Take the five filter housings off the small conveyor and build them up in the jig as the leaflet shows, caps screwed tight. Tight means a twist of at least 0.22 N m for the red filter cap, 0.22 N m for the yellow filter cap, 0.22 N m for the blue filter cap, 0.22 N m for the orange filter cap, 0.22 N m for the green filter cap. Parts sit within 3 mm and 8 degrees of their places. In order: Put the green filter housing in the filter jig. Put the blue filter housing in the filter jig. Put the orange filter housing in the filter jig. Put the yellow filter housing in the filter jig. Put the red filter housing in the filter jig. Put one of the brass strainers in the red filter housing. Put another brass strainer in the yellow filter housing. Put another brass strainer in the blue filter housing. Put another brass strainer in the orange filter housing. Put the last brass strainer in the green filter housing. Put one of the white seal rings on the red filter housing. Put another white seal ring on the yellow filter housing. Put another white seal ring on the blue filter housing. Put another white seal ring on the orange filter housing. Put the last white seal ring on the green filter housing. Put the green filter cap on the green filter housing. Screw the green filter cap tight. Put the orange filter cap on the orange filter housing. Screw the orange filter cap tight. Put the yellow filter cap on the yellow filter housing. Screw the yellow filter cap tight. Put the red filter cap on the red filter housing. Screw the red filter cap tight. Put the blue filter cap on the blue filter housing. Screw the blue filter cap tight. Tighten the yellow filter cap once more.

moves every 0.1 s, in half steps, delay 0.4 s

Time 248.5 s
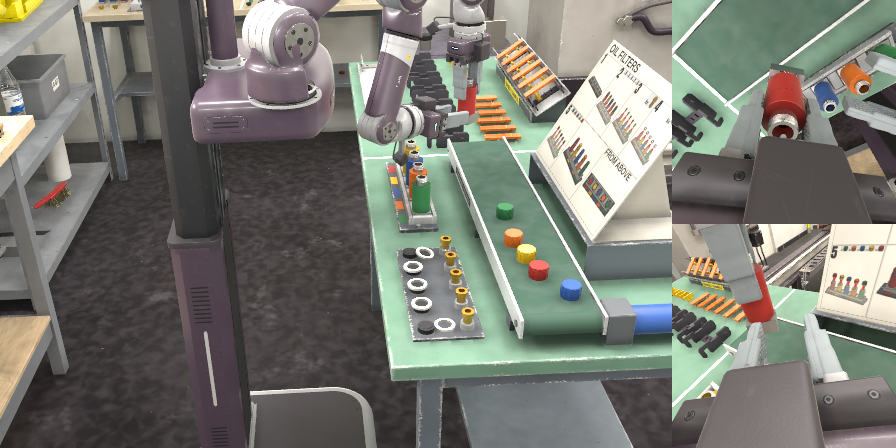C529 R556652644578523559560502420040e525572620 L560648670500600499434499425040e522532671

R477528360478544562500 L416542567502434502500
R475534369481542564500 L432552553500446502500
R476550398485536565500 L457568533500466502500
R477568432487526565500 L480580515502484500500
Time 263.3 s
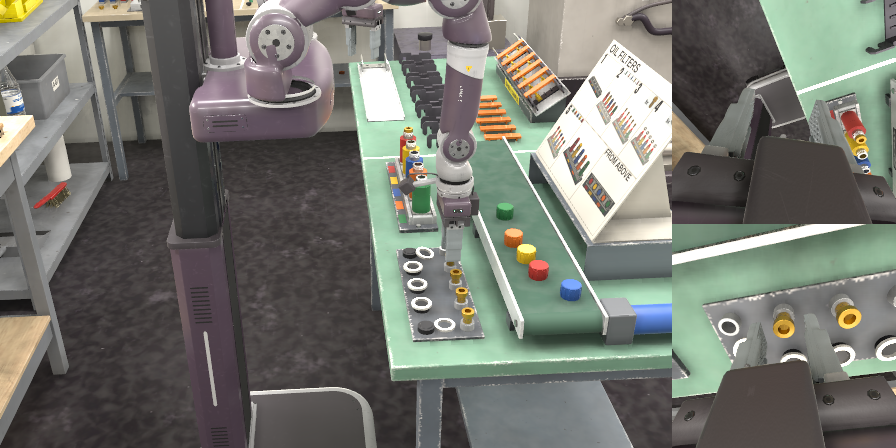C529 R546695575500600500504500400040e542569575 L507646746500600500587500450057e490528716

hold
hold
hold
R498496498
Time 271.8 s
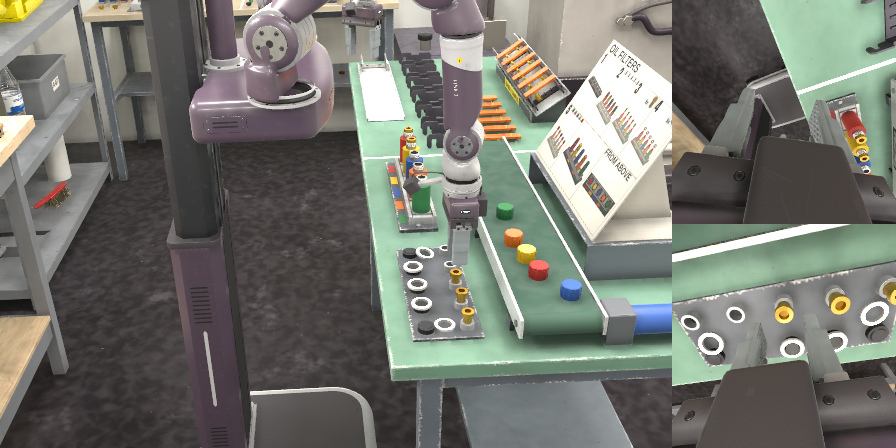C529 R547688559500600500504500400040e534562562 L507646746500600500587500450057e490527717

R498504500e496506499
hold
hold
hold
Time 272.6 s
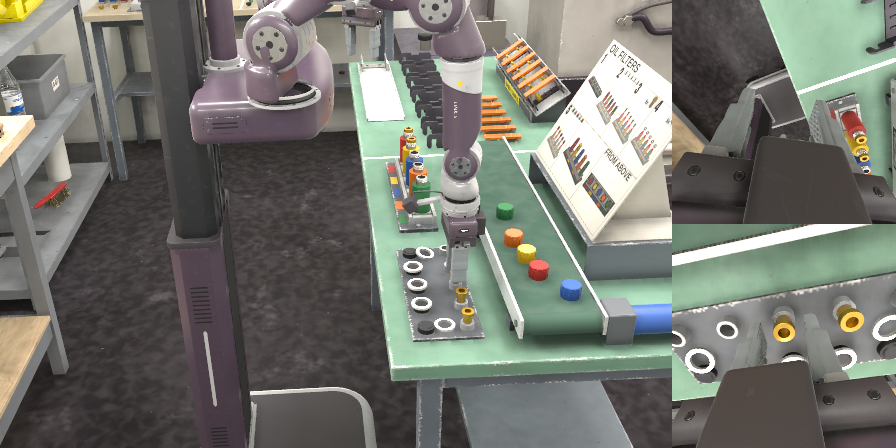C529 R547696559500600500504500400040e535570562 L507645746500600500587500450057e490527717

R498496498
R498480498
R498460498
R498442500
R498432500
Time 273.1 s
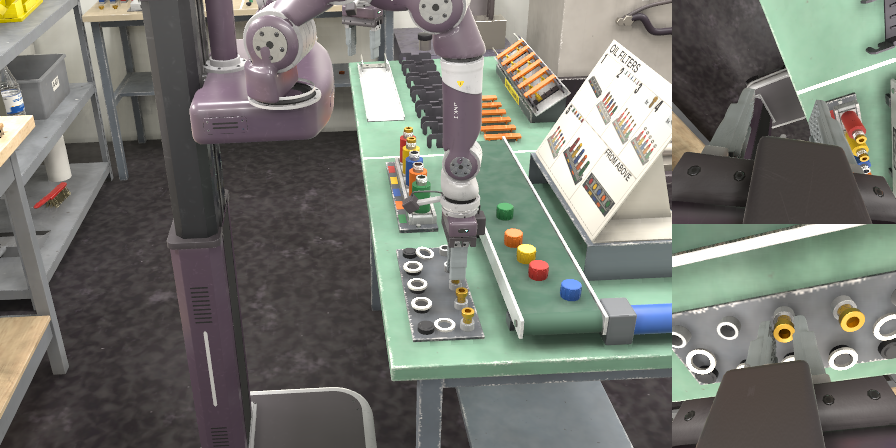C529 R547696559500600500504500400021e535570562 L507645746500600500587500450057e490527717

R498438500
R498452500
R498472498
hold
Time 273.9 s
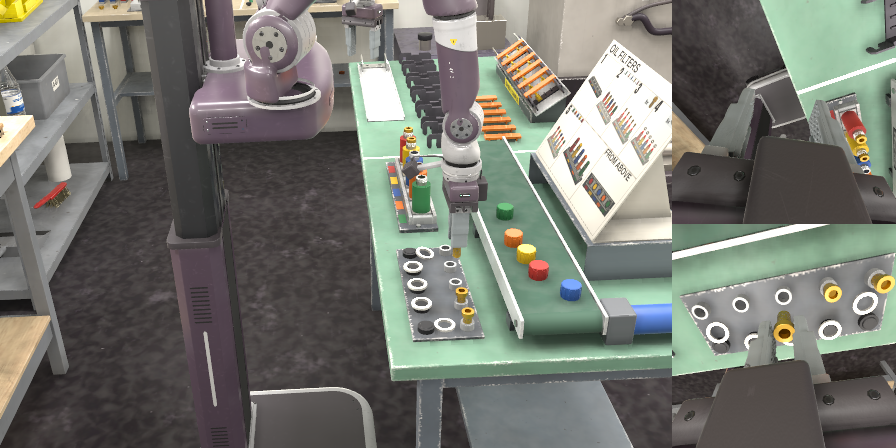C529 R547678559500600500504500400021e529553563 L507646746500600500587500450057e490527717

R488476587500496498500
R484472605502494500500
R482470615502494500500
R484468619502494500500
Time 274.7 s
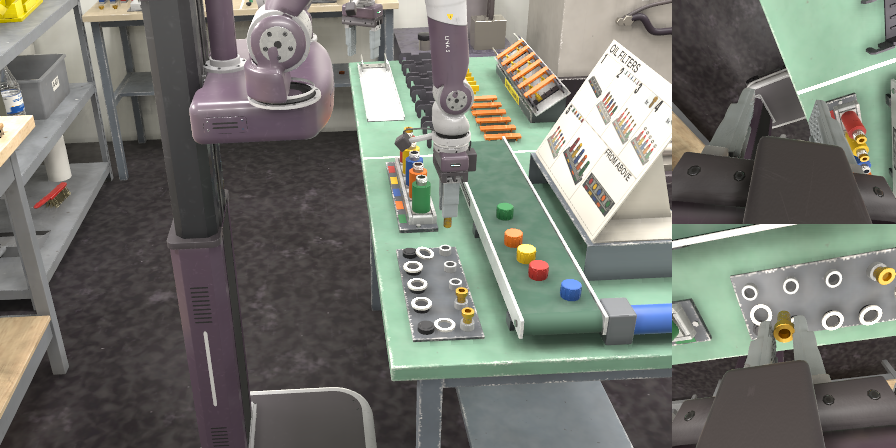C529 R544671585501600499508499400021e526546586 L507646746500600500587500450057e490527717

R484482621
R484488621
R483492623504502501500
R485492623504504499500
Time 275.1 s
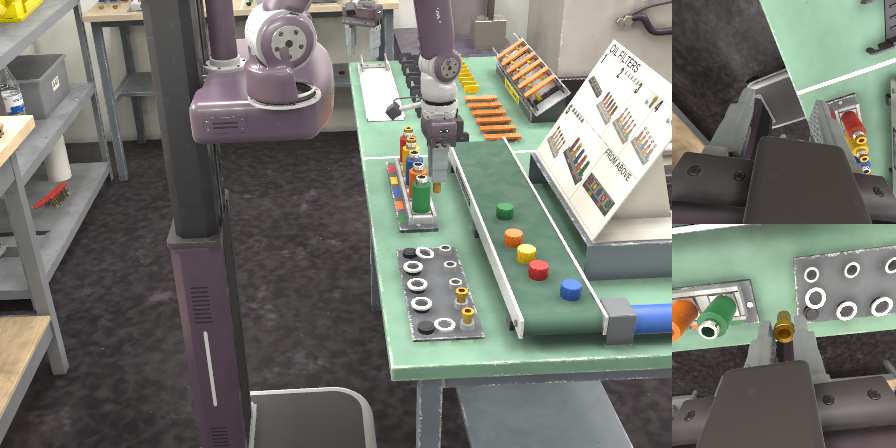C529 R541665610501600499512499401021e519542603 L507646746500600500587500450057e490527717

R484494621502508500500
R484494617502510500500
R487494599504508501500
R490494575504508501500
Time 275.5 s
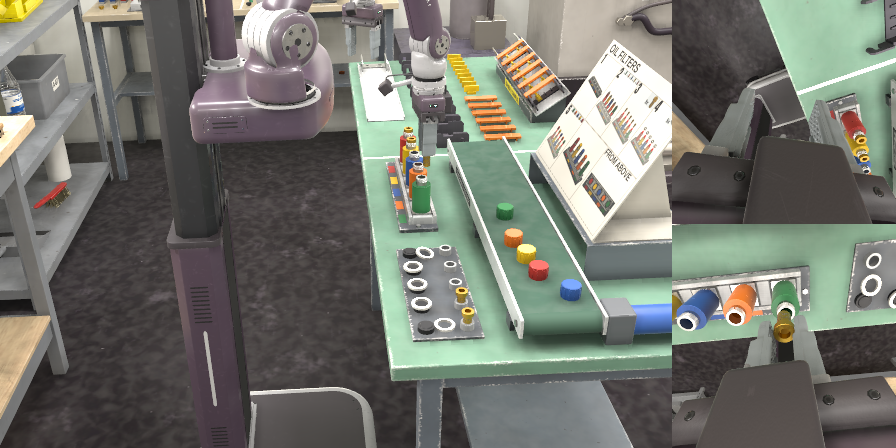C529 R538663636500600499512499401021e513544618 L507646746500600500587500450057e490527717

R492496541
R496498514
hold
hold
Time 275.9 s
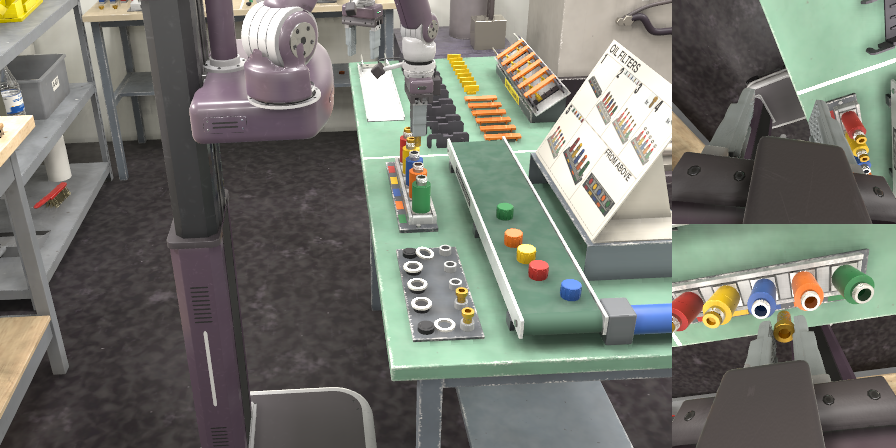C529 R536662659500600499506499400021e509548628 L507646747500600500587500450057e490527717

R500512498
R500526498
R500536498
R498540498
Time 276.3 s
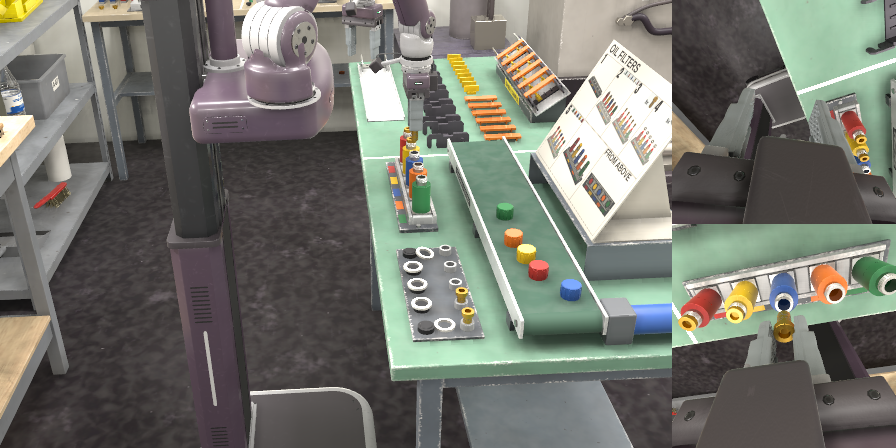C529 R535662662500600500504500400021e509549629 L507645746500600500587500450057e490527717

R499540496
R498536498
R498530498
R496524497
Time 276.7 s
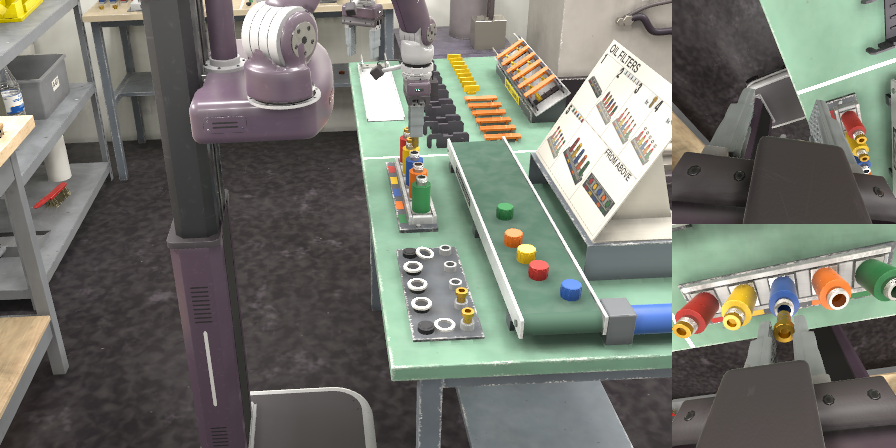C529 R535668662499600500504500400021e511555631 L507646746500600500587500450057e490527717

R498514498
R498504498
hold
hold
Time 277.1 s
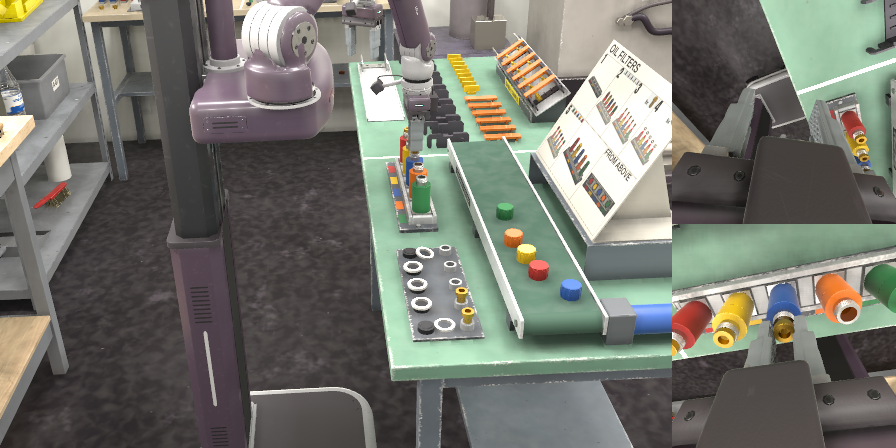C529 R535676662500600500504500400021e512560633 L507646746500600500587500450057e490527717

R498502498500500500519
hold
hold
hold
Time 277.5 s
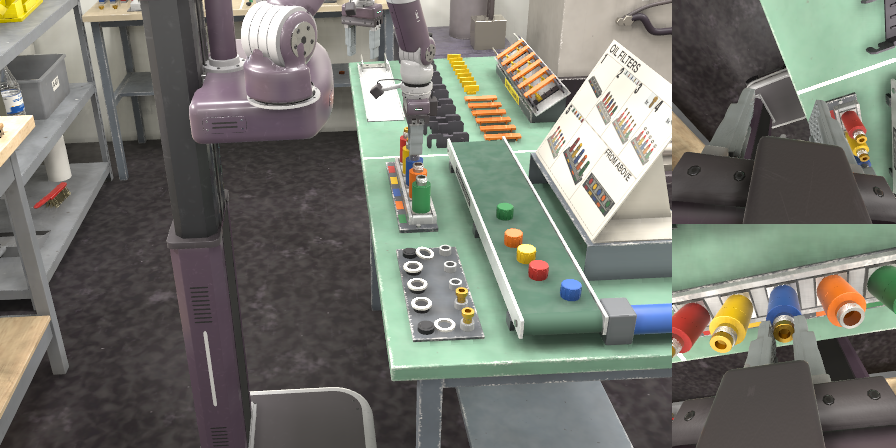C529 R535676662500600500504500400021e512560633 L507646746500600500587500450057e490527717

R498494498
R499476496
R499456490
R502450470500496500500
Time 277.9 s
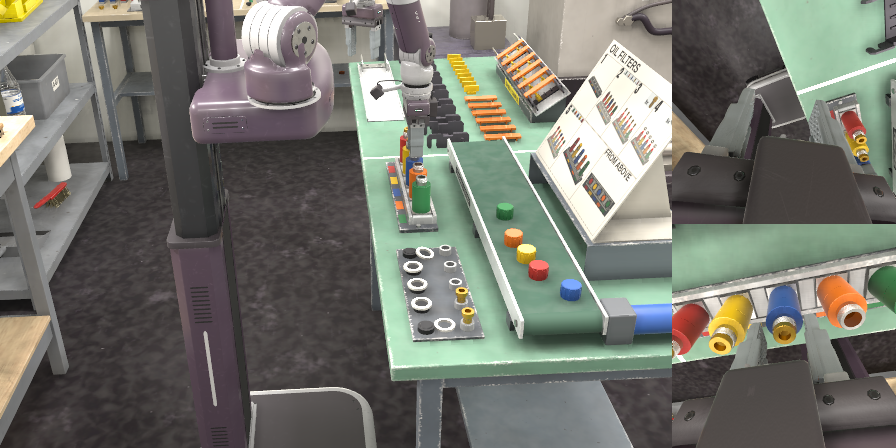C529 R535677662500600500504500400040e512561633 L507646746500600500587500450057e490527717

R503456446500494500500
R508476414500492500500
R509496388498490500500
R511508374498490500500
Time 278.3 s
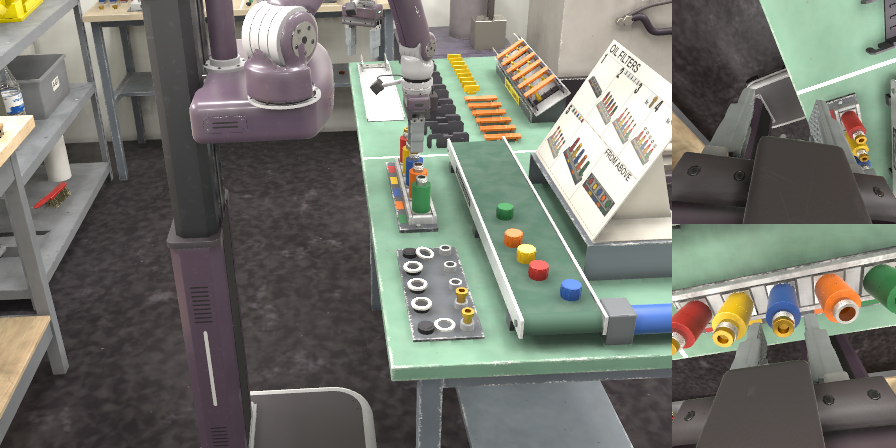C529 R536670660500600500505500400040e512554630 L507646746500600500587500450057e490527717

R512512370
R512514370500496500500
R511514372
R509516372498502500500
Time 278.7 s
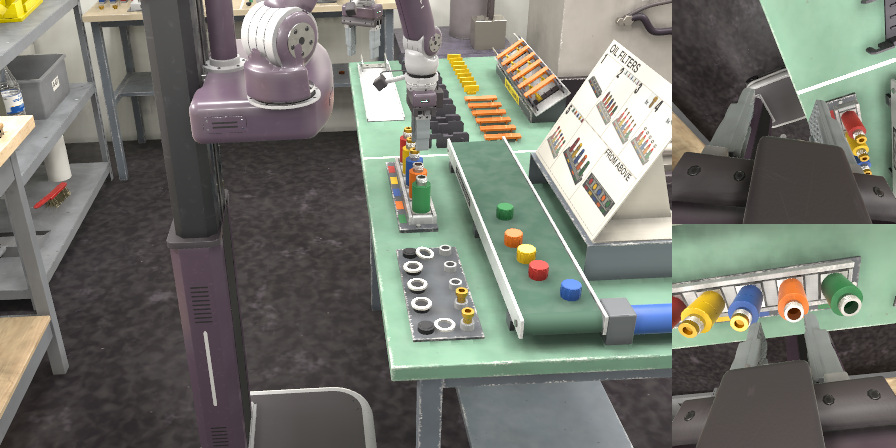C529 R537668642500600500511500401040e515548619 L507646746500600500587500450057e490527717

R509520372498504500500
R511524372498506500500
R511526372498508500500
R511528374498508500500
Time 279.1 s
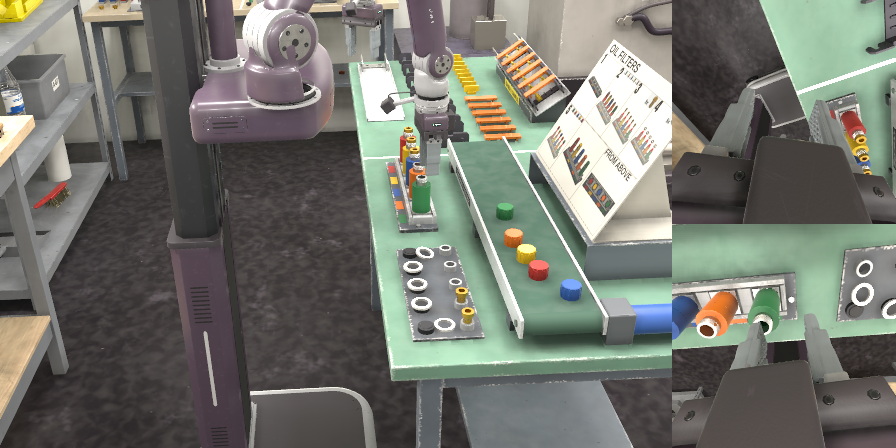C529 R540671615500600501514501401040e523547603 L507646746500600500587500450057e490527717

R511528374498508500500
R511526372498508500500
R513526373500506498500
R513526375500504498500
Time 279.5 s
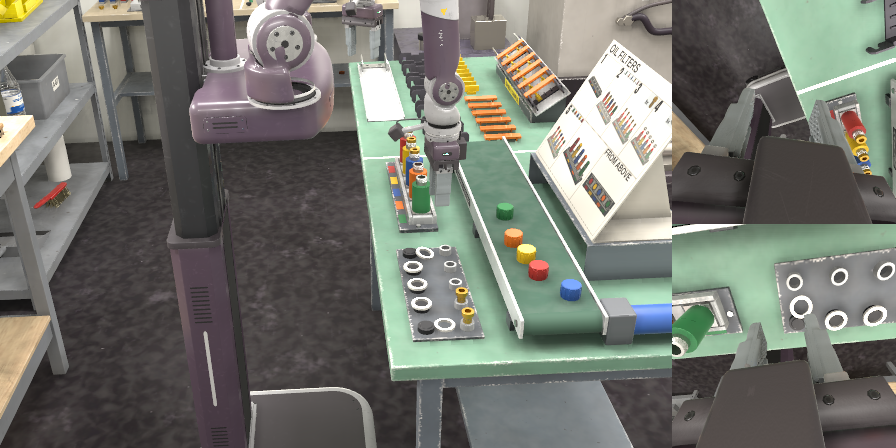C529 R543676589500600501509501400040e529551584 L507646746500600500587500450057e490527717

R512526379
R510522396
R507516420
R504508454
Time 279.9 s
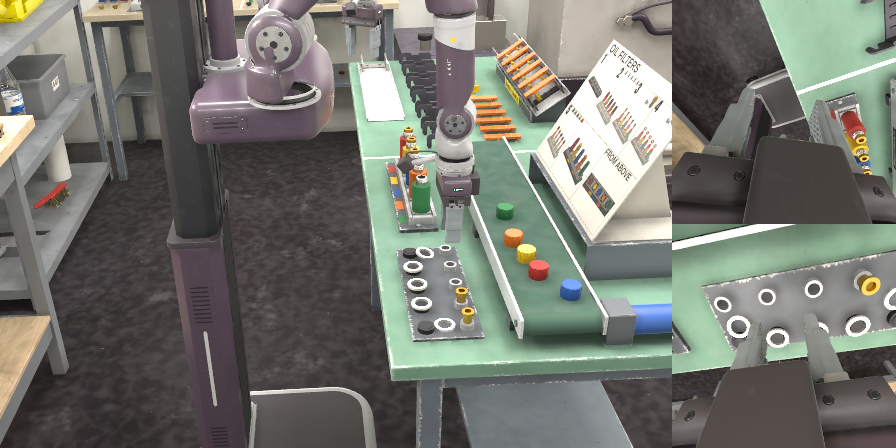C529 R546682563500600501504501400040e531557562 L507646746500600500587500450057e490527717

R500502482
hold
hold
R496522499
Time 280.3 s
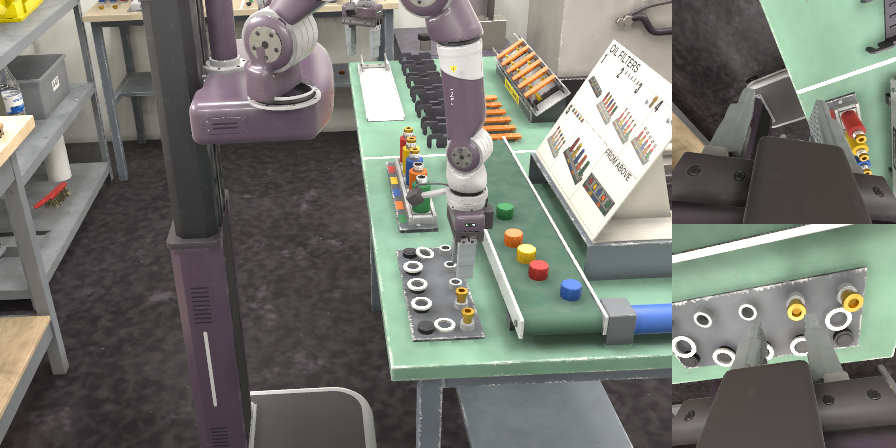C529 R548686543500600501504501400040e530562550 L507645746500600500587500450057e490527717

R494542499
R496546497
R498534498
R498518500
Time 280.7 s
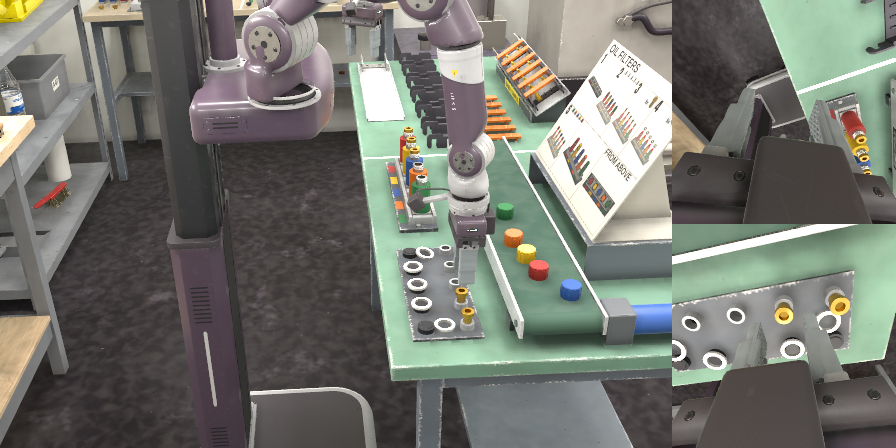C529 R548686542500600500504500400040e530564550 L507645746500600500587500450057e490527717

hold
hold
R496500499500500500460
hold
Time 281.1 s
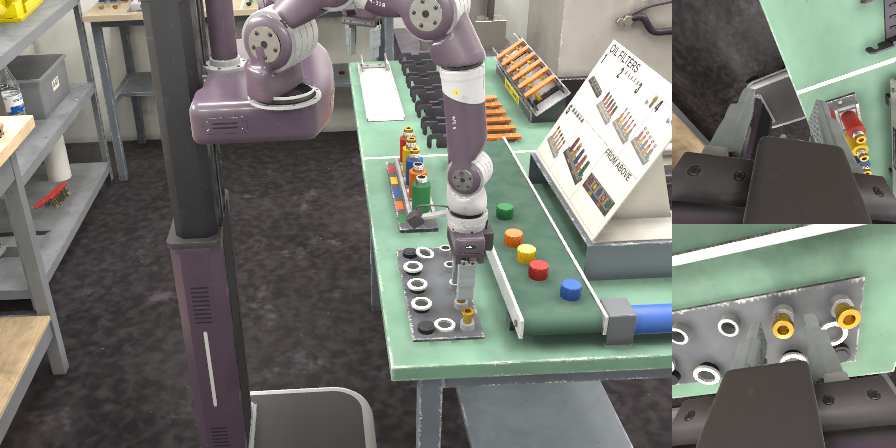C529 R547695542500600500504500400040e532571549 L508645746500600500587500450057e490527717

hold
hold
R498496500
R498480500
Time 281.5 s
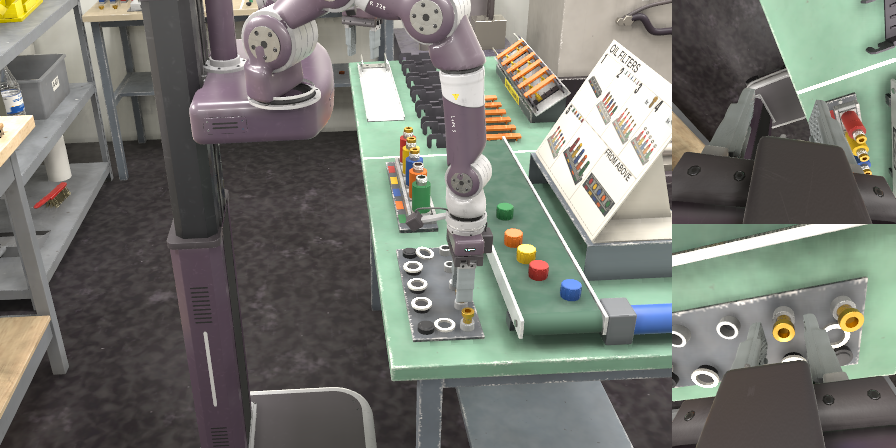C529 R547696542500600500504500400021e532571549 L507645746500600500587500450057e490527717

R498462500
R500442498
R498432500
R498436500
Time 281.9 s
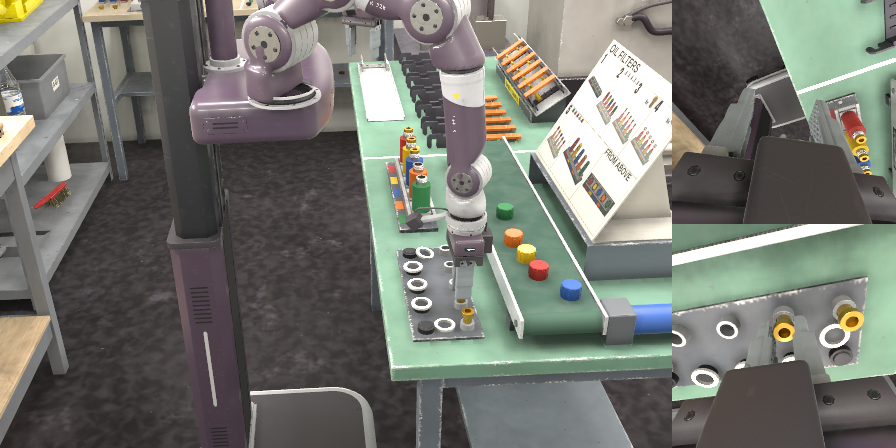C529 R547694542500600500504500400021e532569549 L507645746500600500587500450057e490527717

R498450500
R500472498
hold
hold
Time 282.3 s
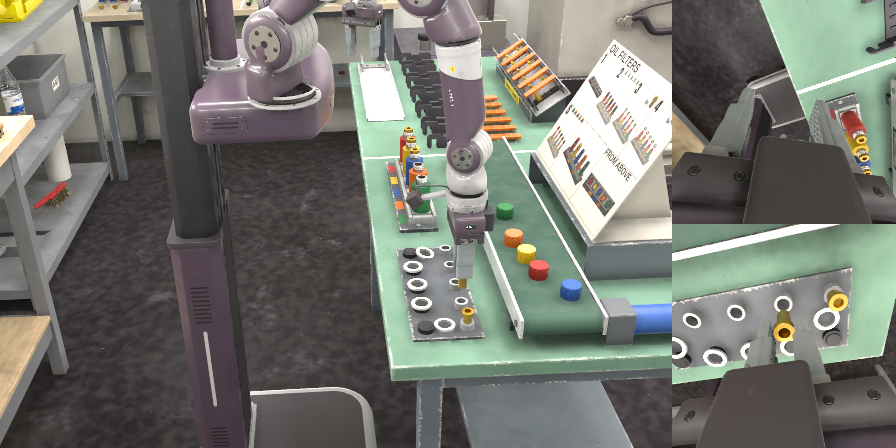C529 R547681542500600500504500400021e528558551 L507645746500600500587500450057e490527717

hold
R495494525
R490486557500502500500
R486480587
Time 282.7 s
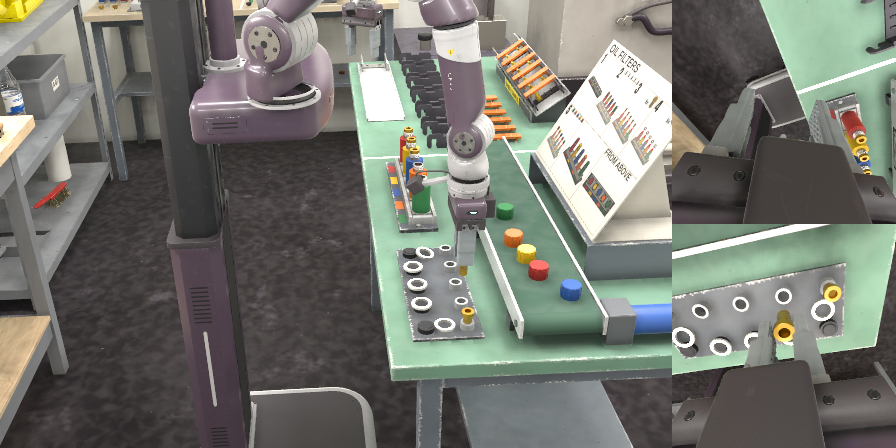C529 R547678542500600500504500400021e527555551 L507645746500600500587500450057e490527717

R485478607
R484476617
R484476619500498500500
R482476619502496500500
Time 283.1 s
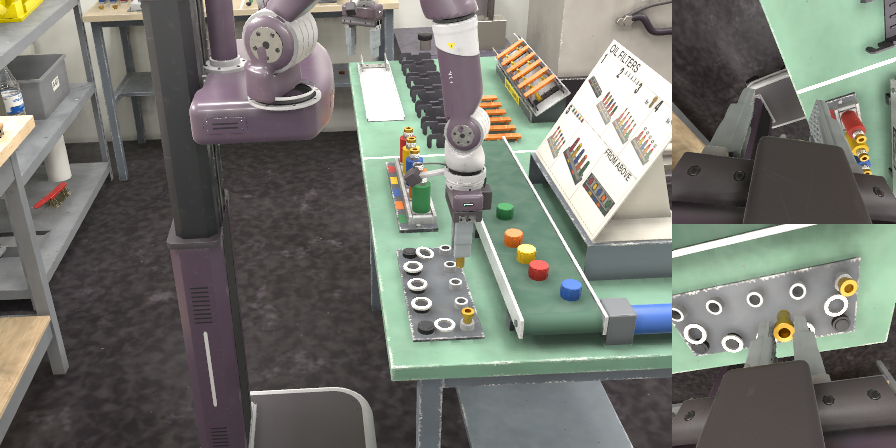C529 R546676553500600500503500400021e528552559 L507645746500600500587500450057e490527717

R482476619502494500500e479476592
R484474619502494500500e474478589
R486474619502494500500e470482587
R484476621e471486583
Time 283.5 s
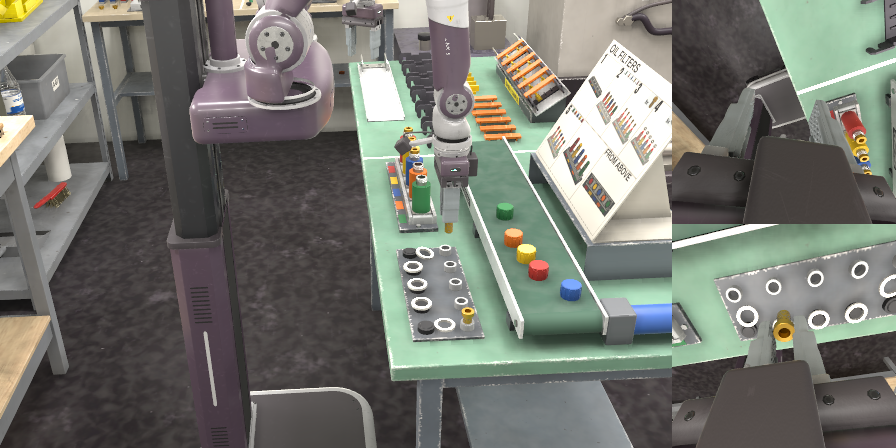C529 R543671578500600499504499400021e527546578 L507646746500600500587500450057e490527717

R484480621502496500500e469490579
R484482621e468496574
R484486621504500501500
R484488619504504501500
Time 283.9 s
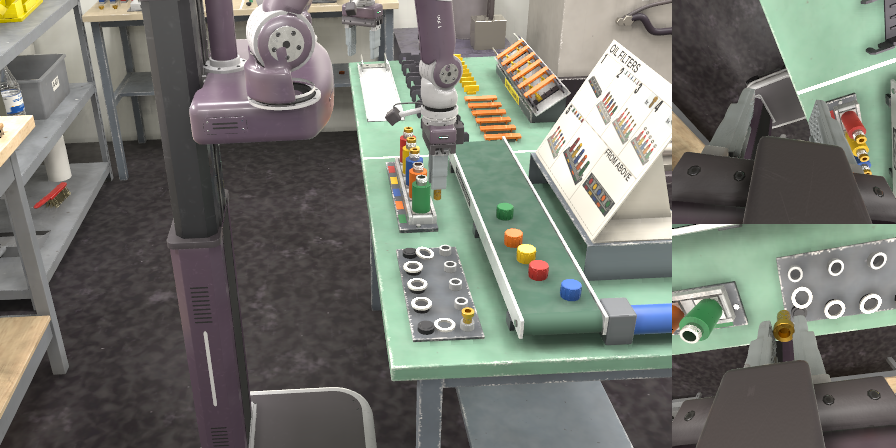C529 R541666603501600499508499400021e521542597 L507646746500600500587500450057e490527717

R486490615502506500500
R489492597502506500500
R490494575502506500500
R492494541
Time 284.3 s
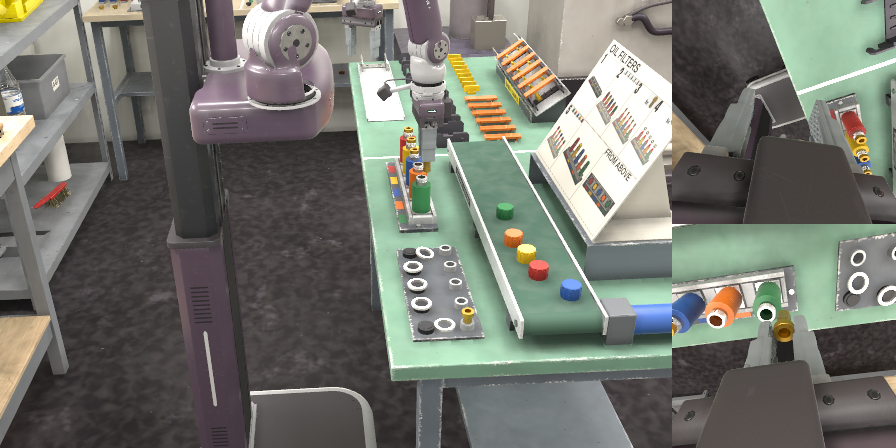C529 R537663632501600499507499400021e514542613 L507646746500600500587500450057e490527717

R496496514
hold
hold
hold
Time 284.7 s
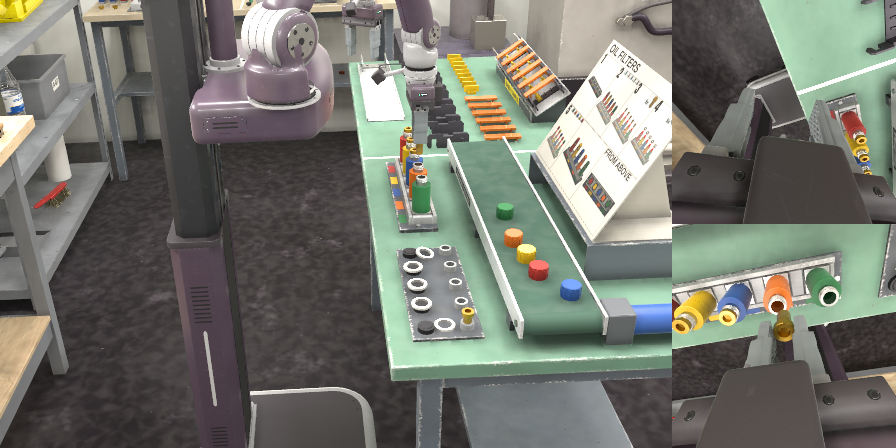C529 R536662646501600499504499400021e511544621 L507646747500600500587500450057e490527717

hold
R498512498
R498526498
R501536496502500500500
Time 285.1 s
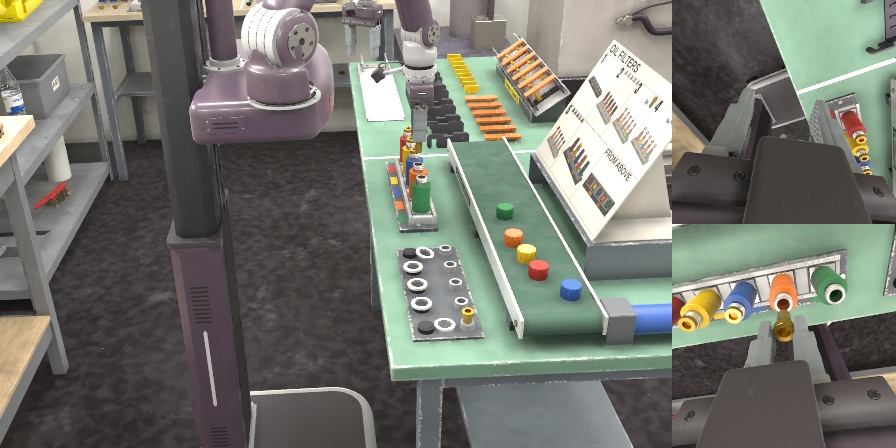C529 R536662646500600500504500400021e511544621 L507645746500600500587500450057e490527717

R500540498
R498538498
R498534498
R498530498
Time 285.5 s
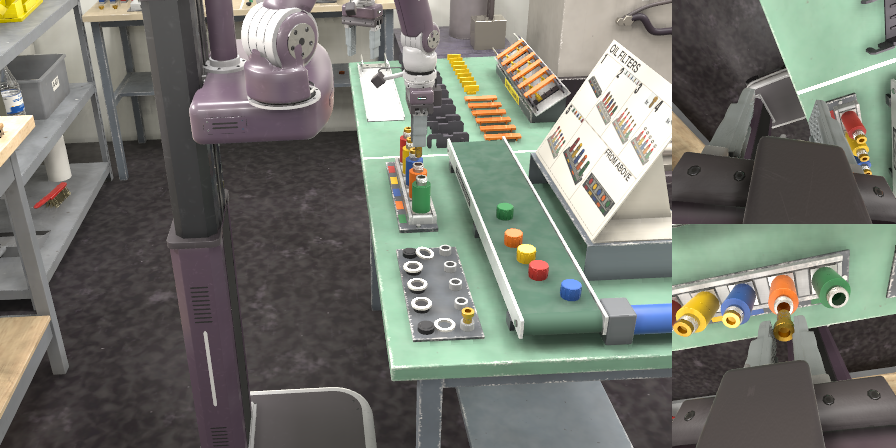C529 R536667646500600500504500400021e513548622 L507646746500600500587500450057e490527717

R498526498
R498514498
hold
hold
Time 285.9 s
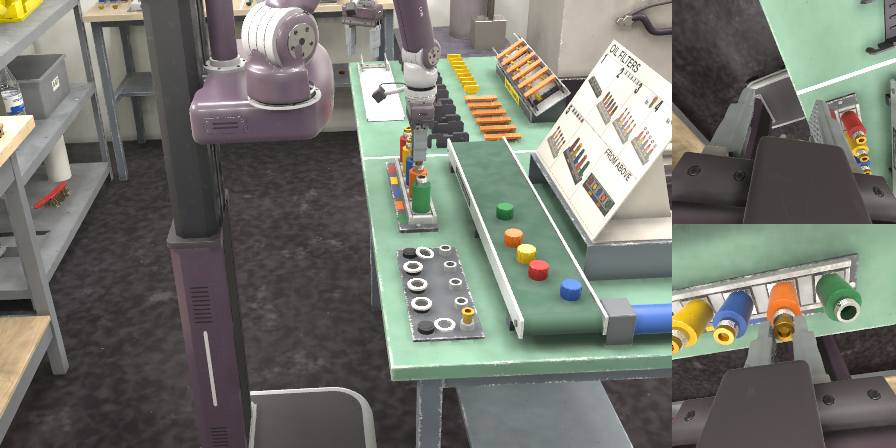C529 R536675646500600500504500400021e515555625 L507646746500600500587500450057e490527717

R498502498500500500519
hold
hold
hold
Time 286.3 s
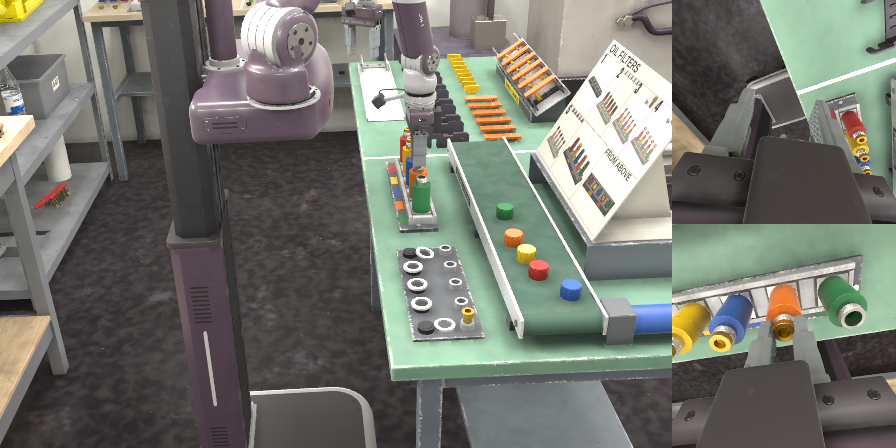C529 R536676646500600500504500400021e516556625 L507646746500600500587500450057e490527717

R499486496
R499466496
R500454482500498500500
R501454460
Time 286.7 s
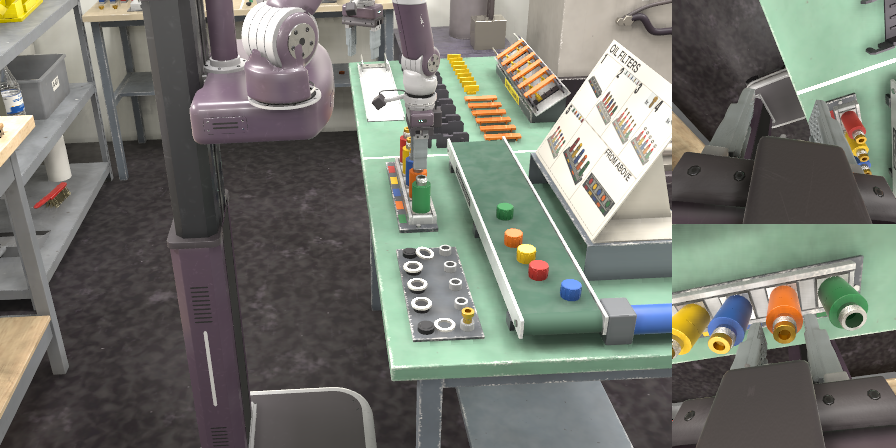C529 R536677646500600500504500400040e516556625 L507646746500600500587500450057e490527717

R505470430500496500500
R509492400500494500500
R510510382
R511518374498498502500
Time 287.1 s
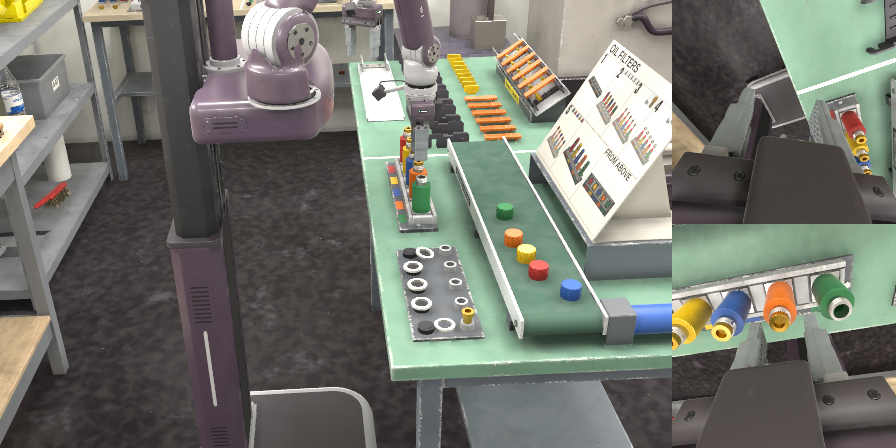C529 R536669642500600500505500400040e514549621 L507646746500600500587500450057e490527717

R509520372
R509520372498502500500
R511520374500504498500
R511522372500506500500
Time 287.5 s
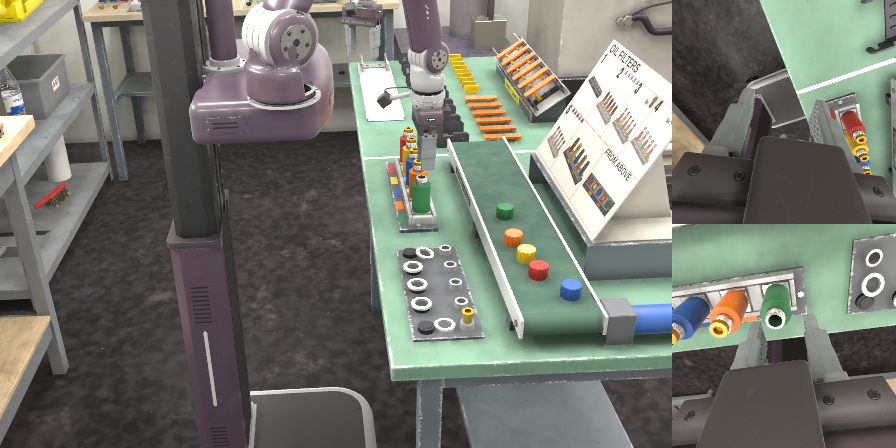C529 R539670619500600501508501400040e520546608 L507645746500600500587500450057e490527717

R511522372498508500500
R509522372498508500500
R511522372498506500500
R511522372498506498500
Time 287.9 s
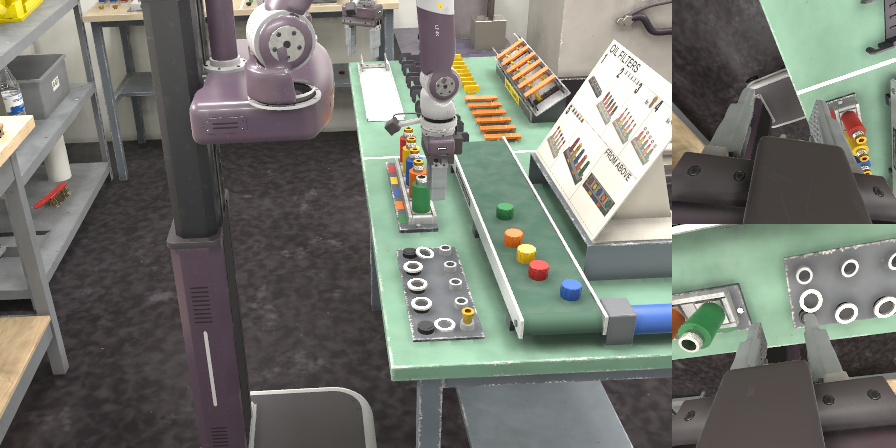C529 R542674593500600501505501400040e527549589 L507646746500600500587500450057e490527717

R511522372
R511522372
R511522372498498500500
R511522374498496500500
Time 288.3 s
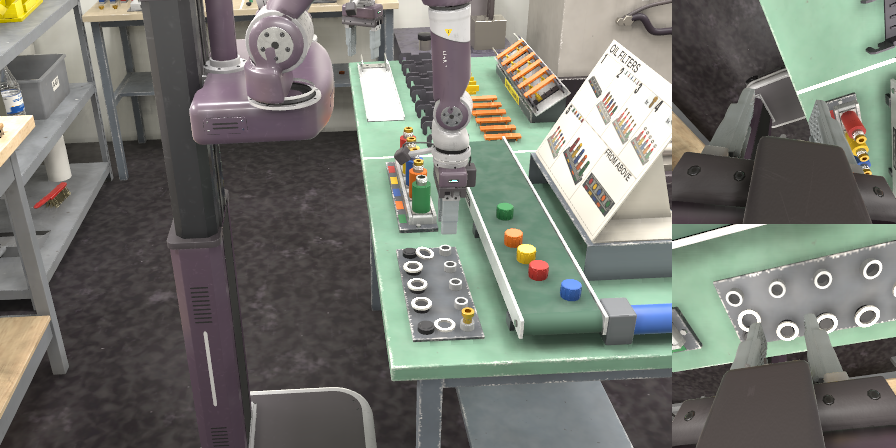C529 R544679566500600501500501400040e530554568 L507646746500600500587500450057e490527717

R512520385498494500500
R509516406498494500500
R504510438
R500504472
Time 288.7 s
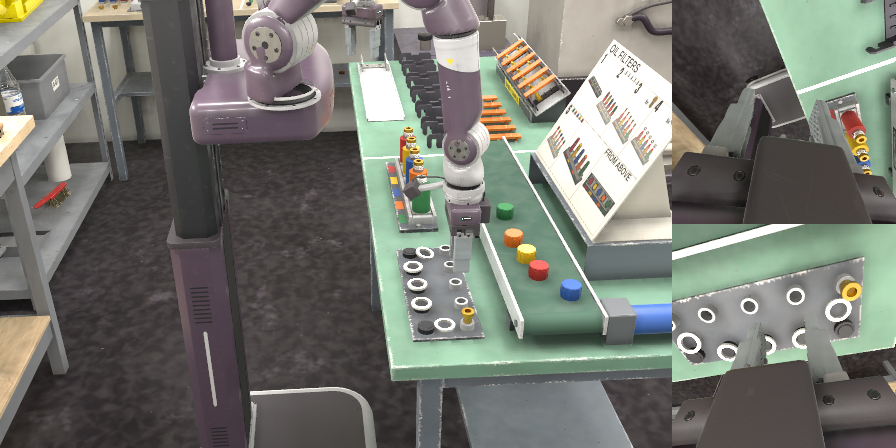C529 R547684540500600501501501400040e528560549 L507645746500600500587500450057e490527717

R499500492
hold
hold
hold
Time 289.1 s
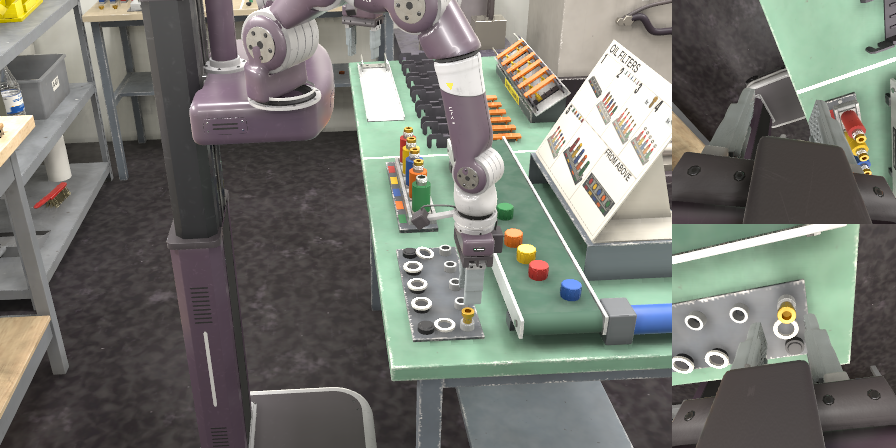C529 R548686526500600501504501400040e526564540 L507645746500600500587500450057e490527717

R496522499
R494542501
R494544501
R498534500
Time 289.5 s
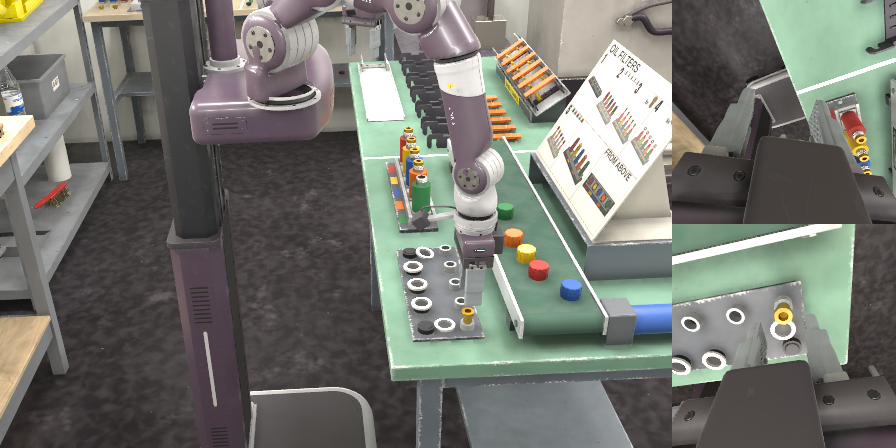C529 R548686526500600500504500400040e526564540 L507645746500600500587500450057e490527717

R498518500
hold
hold
hold
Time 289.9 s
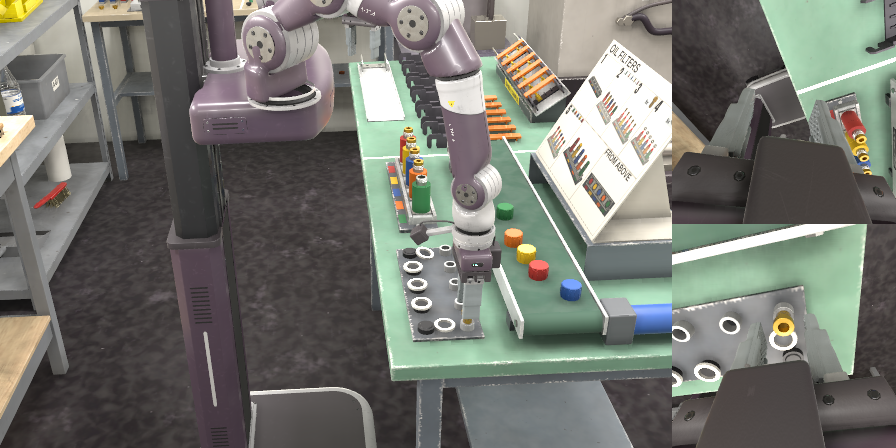C529 R548695526500600500504500400040e528572539 L507645746500600500587500450057e490527717

R498500500500500500460
hold
hold
hold
